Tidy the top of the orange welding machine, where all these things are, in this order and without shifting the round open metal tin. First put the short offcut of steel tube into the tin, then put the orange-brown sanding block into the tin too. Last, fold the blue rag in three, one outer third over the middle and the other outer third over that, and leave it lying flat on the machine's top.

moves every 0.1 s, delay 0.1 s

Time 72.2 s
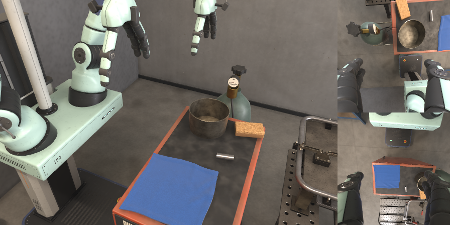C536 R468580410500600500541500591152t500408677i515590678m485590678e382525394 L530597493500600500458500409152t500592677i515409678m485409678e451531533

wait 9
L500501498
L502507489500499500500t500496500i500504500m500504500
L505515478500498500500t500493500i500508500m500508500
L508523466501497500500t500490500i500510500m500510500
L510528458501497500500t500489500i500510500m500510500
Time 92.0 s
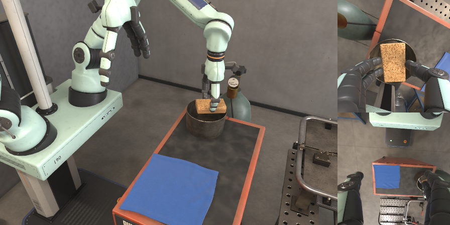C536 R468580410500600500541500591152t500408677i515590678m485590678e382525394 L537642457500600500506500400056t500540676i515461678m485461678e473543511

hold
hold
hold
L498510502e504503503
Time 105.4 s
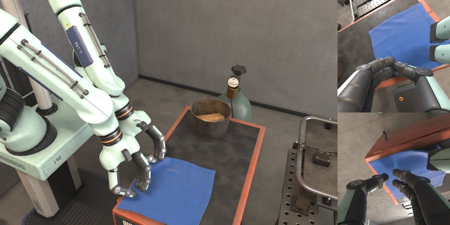C536 R475661372532594487569486571007t500477676i515506678m485507678e391532378 L487661401549585482437521425000t500507673i515495675m485489677e412538461

Rt500504500
Rt500504500
Rt500504500
Rt500504500
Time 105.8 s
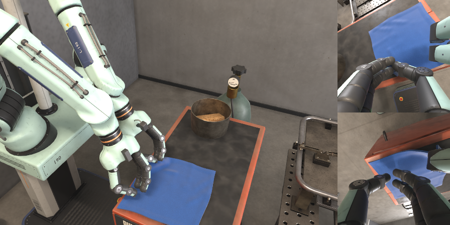C536 R475661372532594487569486571003t500481676i515506678m485507678e391532378 L487661401549585482437521425000t500507673i515495675m485489677e412538461

Rt500504500
Rt500504500
Rt500504500
Rt500504500
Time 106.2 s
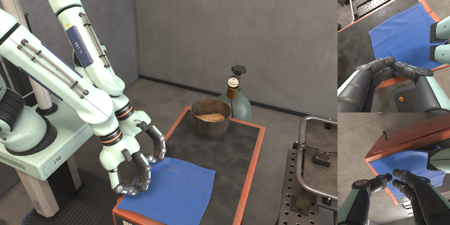C536 R475661372532594487569486571000t500486676i515506678m485507678e391532378 L487661401549585482437521425000t500507673i515495675m485489677e412538461

Rt500504500
Rt500504500
Rt500503499i500497499m500497499
Rt500507496i500493497m500492497
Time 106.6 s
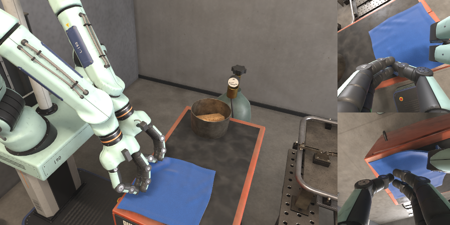C536 R475661372532594487569486571000t500491676i515506678m485507678e391532378 L487661401549585482437521425000t500507673i515495675m485489677e413538461

Rt500512494i500489495m500488495
Ri500490496m500490496
hold
hold
Rm500492496
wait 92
R497503499498498498500t500509496i500493497m500493497 L501500501
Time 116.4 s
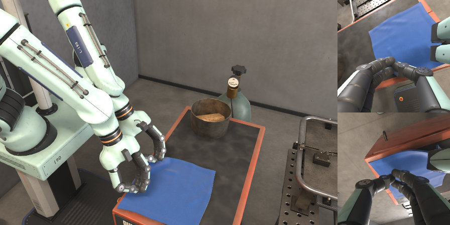C536 R475661372532594487569486571000t500493675i515503677m485503677e391532378 L487661401549585482437521425000t500507673i515495675m485489677e413538461

R493505499496497497500t500500498i500503499m500503499 L501500502
R490505500495496496500t500486501i500517501m500517501 L501500503
R491505500496496496500t500484501i500516500m500516500
R492505500496497496500t500480503i500521502m500521502 L501500501
